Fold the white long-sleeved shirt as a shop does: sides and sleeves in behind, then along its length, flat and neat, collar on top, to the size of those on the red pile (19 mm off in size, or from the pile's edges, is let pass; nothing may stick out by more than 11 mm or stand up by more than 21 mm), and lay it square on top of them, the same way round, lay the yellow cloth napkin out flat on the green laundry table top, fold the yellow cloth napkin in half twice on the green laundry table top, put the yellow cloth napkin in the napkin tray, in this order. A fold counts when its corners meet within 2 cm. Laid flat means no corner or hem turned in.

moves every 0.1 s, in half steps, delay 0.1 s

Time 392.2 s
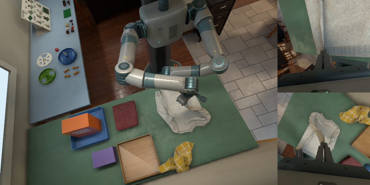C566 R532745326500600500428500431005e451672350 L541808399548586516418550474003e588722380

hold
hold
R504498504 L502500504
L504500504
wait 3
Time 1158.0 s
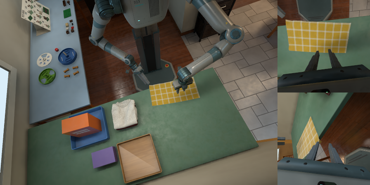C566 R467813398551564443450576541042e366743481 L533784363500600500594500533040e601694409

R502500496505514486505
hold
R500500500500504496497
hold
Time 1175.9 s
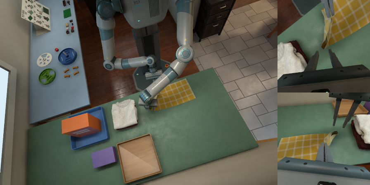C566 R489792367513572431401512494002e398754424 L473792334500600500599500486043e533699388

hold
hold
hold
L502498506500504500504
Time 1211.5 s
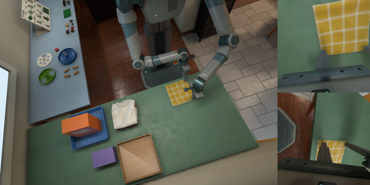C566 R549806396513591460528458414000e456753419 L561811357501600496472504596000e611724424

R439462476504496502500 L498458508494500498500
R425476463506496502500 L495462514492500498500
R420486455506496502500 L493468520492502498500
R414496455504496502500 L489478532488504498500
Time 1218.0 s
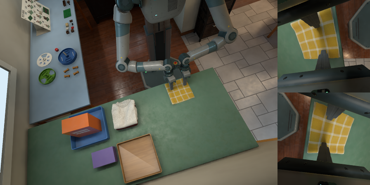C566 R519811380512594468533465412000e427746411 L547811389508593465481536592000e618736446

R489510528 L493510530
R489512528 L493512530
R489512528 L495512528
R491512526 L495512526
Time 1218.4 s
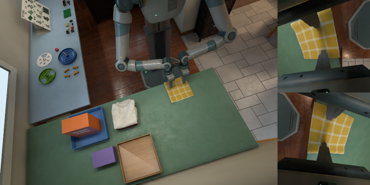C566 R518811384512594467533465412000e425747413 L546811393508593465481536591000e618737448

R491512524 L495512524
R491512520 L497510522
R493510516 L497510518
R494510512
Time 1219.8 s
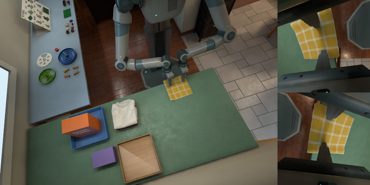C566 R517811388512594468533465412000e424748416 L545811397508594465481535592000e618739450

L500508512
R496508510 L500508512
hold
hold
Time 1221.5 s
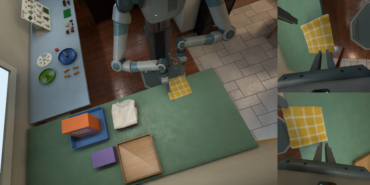C566 R511792366516592464492465407012e419744412 L543796408509587452482549585019e619741457

R464460395501538482500 L497482526486500497500
R458464396501538482503 L497484524486500497503
R454466394501538482500 L497486524488500498500
R454468394499538480503 L495486524488500498503
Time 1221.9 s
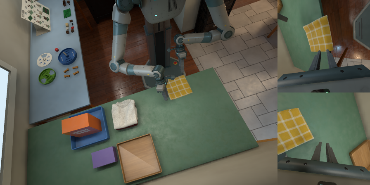C566 R505785348518590461467468411020e417741408 L542793412511582444483557581025e619743460

R452472392499538480500 L495486522486500497500
R450478390499538480503 L495488522486500497503
R448482390499536482500 L497492520486500497500
R450484388499536482500 L497496520488500496503
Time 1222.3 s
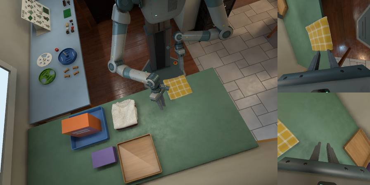C566 R497780329520588457445474421026e415739405 L542791416512578438484563576031e618745463

R454486386499538482500 L497498520486500495500
R458492386501538480505 L495498520486500497503
R462494384499538480500 L495498520486500497500
R462494384499538482500 L495500518488500498503e491512528
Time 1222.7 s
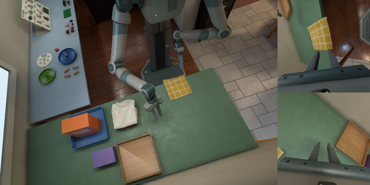C566 R489779308519586453426482436031e418736401 L541790419514572432485569571037e616746467

R462494384499538482500 L495500518488500498500
R460496386499538482504 L495502518488500498503e492512542
R456494390499536482500 L495504518488500498500
R458494396499534484500 L495506518488500498500e492512546
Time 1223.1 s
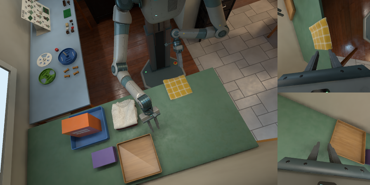C566 R482778288518584449412491454035e425733394 L540791422515567427486574566043e615749472

R465494419500528488500 L497504516490500498500e494510542
R478496443500520492500 L498502512
R487496469498512496500 L500500506496500500500e499504522
R494496488498506498504 L500498502498500500504
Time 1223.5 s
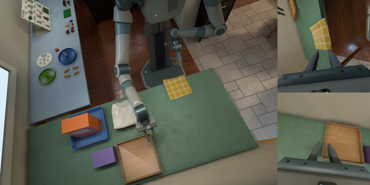C566 R475778272516583447405500470035e431728387 L539792424516563424487578561043e613750479

hold
L500500504500500500497
R502498502500500500497
hold
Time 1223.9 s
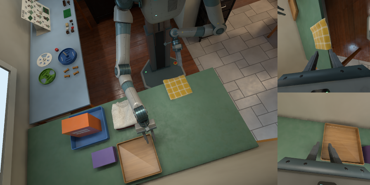C566 R475778270516583446404501473039e432727386 L539791424516562423487578561044e613751481

hold
R500498504 L500498502
hold
hold
hold
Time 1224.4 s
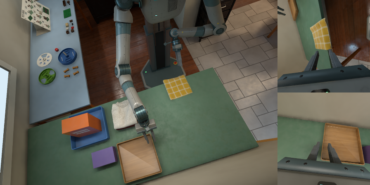C566 R475778270516583446404501473036e432727386 L539792425516562423487578561044e613751481

R500498502 L500500502
R500508502e500506496 L500508502e502508498
R500524502e500522496 L500526502e502526498
R500542502e500540498 L500544502e502542498
R500554502e504550498 L502556502e502550500
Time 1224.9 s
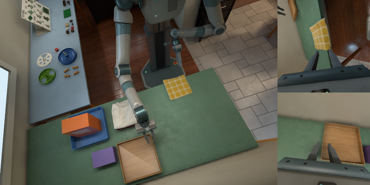C566 R475780270516583446404501473036e432729386 L539793425516562423487578561044e613752481

R500558502e504552500 L502560502e502552500
R500554502e504552498 L500556502e502552500
R502540502e500550498 L500542502e500552496
R502520502 L500522502
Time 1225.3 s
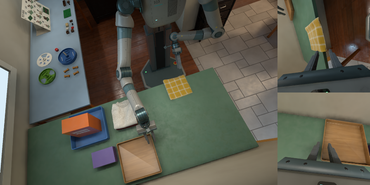C566 R475790270516583446404501473036e432738386 L539804425516562423487578561044e613761481

hold
hold
hold
hold
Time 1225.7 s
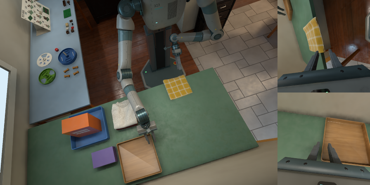C566 R475792270516583446404501473036e431742386 L539806425516562423487578561044e613766481

R500504498
R502510492
R505520484498498500500
R509528474
R511538468
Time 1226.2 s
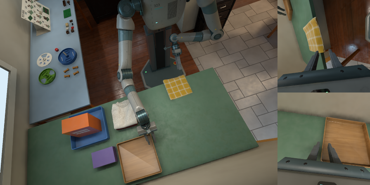C566 R475794269516583446404501472036e433741385 L539806425516562423487578561044e613766481

R513542464
R513542466498500502500
R511540470
R509528476
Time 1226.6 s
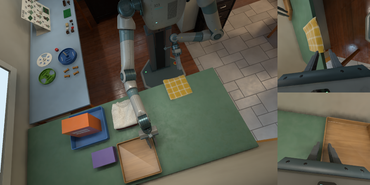C566 R477802263516582446404501472036e440738380 L539807425516562423487578561044e613766481

R505518484
hold
R500502498
hold
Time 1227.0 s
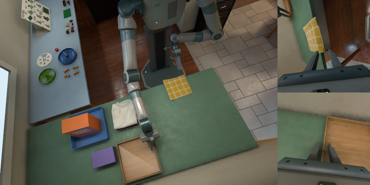C566 R478807259516582445404500472036e446734377 L539807425516562423487578561044e613766481

hold
hold
R500496504500500500464
hold
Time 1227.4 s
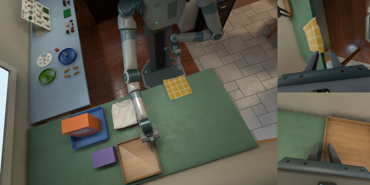C566 R478807259516582445404500472036e447733377 L539807425516562423487578561044e613766481

hold
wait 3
R508496504
R520496507
R541496516
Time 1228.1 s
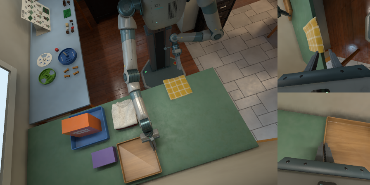C566 R478807259516582445404500472006e447733377 L539807425516562423487578561044e613766481

R561496522
R573496527
R577496527
R575496529
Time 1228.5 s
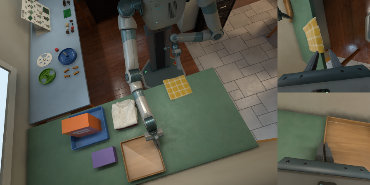C566 R487807262515582445404500472006e450736378 L539807425516562423487578561044e613766481

R575496531
R575494531498496500500
R575492533
R575492531
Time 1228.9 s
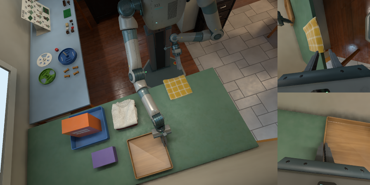C566 R500807266516582445404500472006e456739381 L539807425516562423487578561044e613766481

R573492531
R573496533
R569498533
R569498533
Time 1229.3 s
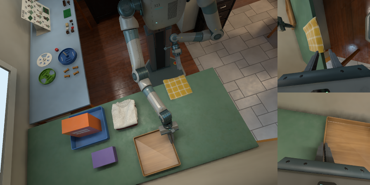C566 R513806271516582445404500471006e462741383 L540807425516562423487578561044e613766481

R569496531
R569496535498498500500
R569496537
R567496541
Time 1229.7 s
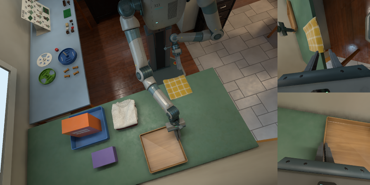C566 R525807277516582445404499471006e469742386 L540807425516562423487578561044e613766481

R566498543500498498500
R566496547
R564496550
R560496554500498500500e523514521
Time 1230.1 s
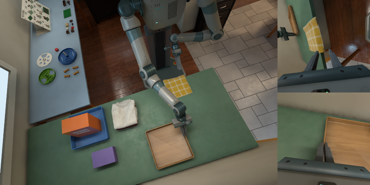C566 R537807284517582445405500470006e475743389 L540807425516562423487578561044e613766481

R556496556
R556496556
R556496558500498500500
R556496558
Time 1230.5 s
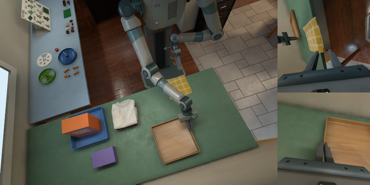C566 R547807293517582445405500469006e479747394 L540807425516562423487578561044e613766481

R556498558
R554500556500498500500
R556498556
R554498556500498500500
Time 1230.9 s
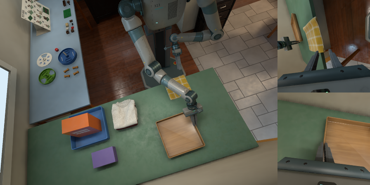C566 R557807303517582445405499469006e484749399 L540807425516562423487578561044e613766481

R552498560
R550498564500498500500
R546498566
R541498568500498500500
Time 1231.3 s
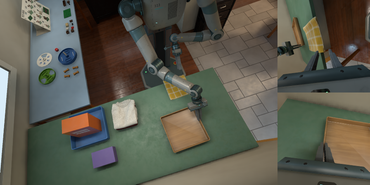C566 R567807313518582445405499468006e489751404 L540807425516562423487578561044e613766481

R539500570
R539500572500498500500e511510526
R537500569e503504514
R538500565500498500500e500500504
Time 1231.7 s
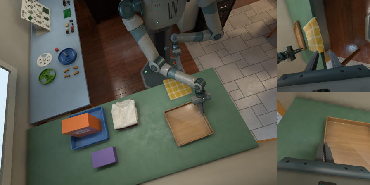C566 R574807325518582446405499467006e492754411 L540807425516562423487578561044e613766481

R534500559e500498498
R526500549
R517500537500498500500
R509500522
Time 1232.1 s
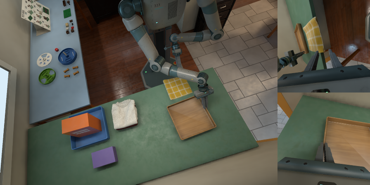C566 R580807335519582446406499467006e493754411 L540807425516562423487578561044e613766481

hold
hold
hold
R498498500
hold
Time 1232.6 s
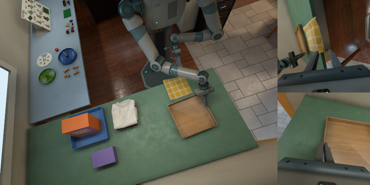C566 R582807337519582446406500466006e493754412 L540807425516562423487578561044e613766481

hold
hold
R498498502
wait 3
R498498502500500500515
R498498502500500500514
hold
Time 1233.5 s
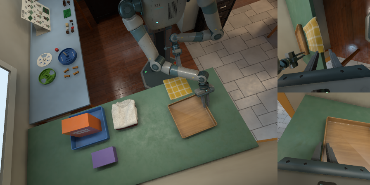C566 R582807338519582446406500466020e493754412 L540807425516562423487578561044e613766481

hold
R498496500500500500512
R496496502
R494494504
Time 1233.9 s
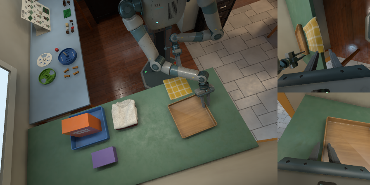C566 R582807338519582446406499466032e493754412 L540807425516562423487578561044e613766481

hold
hold
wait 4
R496496500
hold
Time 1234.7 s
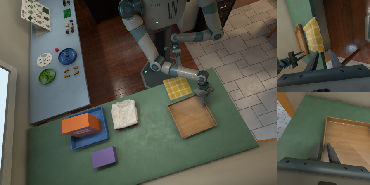C566 R581806338519582446406499466032e492755412 L540807425516562423487578561044e613766481

hold
hold
R496482506 L498498500498500500500e500500508
R496462512500500500505
R493440522 Le499502516
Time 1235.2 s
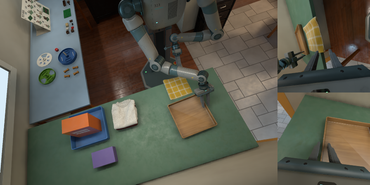C566 R581806338519582446406499466032e492755412 L540807425516562423487578561044e613766481

R489428532498496502500 L500498500498500500500
R475434537494488510500
R458448540489480518500
R430464541485474521500
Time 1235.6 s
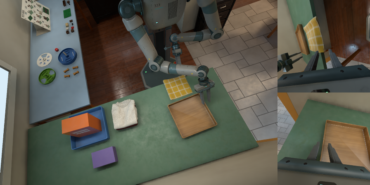C566 R579795342519581445407498463037e490756413 L540806424516561423487579560044e613766484

R406472542485472523505e408528489
R388478546485470525500
R380478550485470525500
R386484552485470525500
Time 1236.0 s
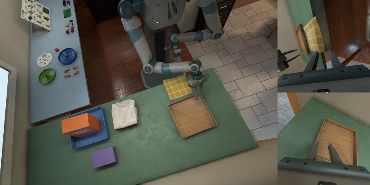C566 R565789350518579441415482450042e475761412 L540807424516561422487579560044e613766484

R396490554485470525500
R412496557485470525500
R420502563485472525504e410504501
R425502567485472523500
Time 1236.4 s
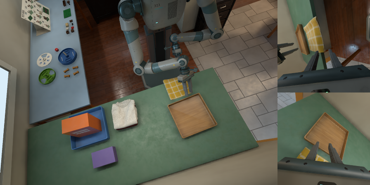C566 R547787359518576437430465438042e456764412 L540806424516561422487579560044e613766484

R427500569485472523503
R427502569485470525500
R429506571485470525500
R431508575485470525500
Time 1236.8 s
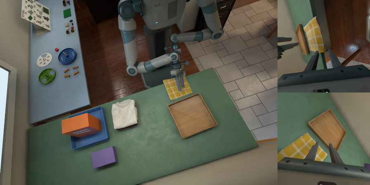C566 R535787370519572433447450431045e441764413 L540807424516561422487579560044e613766484

R431508579485472523500e430494511
R435510582485472523505
R439512582487472524504
R445514578487470526500
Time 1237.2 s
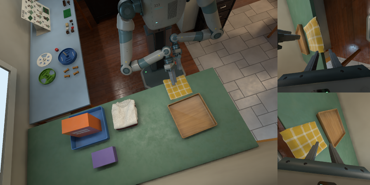C566 R523788383521568430468437429049e428764415 L540807424516561422487579560044e613766484

R451514574485470525500 L498498502500500498505
R455518572485470523500e455492514 L500500502
R457524572485472523503 L500502500
R459536573485472523500 L502504500
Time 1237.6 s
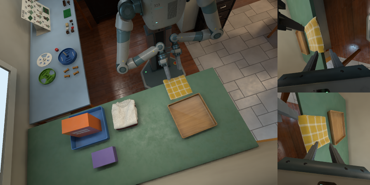C566 R514791397524565428491428431049e419763418 L540806424516561423487579560049e613766483

R465548571485472523500 L502506500
R470562561487474522500e469496517 L504508498
R474572551489478518500 L506512498498500500503
R483566535491484514500 L508512496
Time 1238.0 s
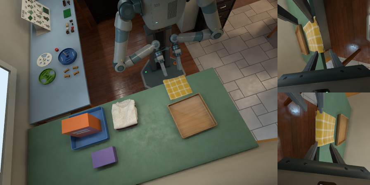C566 R508799409527562427512422438052e413762422 L540808424516561423487579560049e613766484

R491552524496488510500 L506508496
R497530514 L504504498
hold
L500500500
